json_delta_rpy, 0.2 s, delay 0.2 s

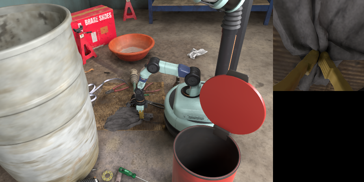R 367 1 18, 0 1 -100, 8 -100 -1, 2. Camera 76 1007 1041, 23 -76 -61, -97 -24 -8

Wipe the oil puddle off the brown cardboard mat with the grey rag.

{"arm": {"position": {"x": -2.8, "y": 30.1, "z": -0.2}, "grip": 0.00}}
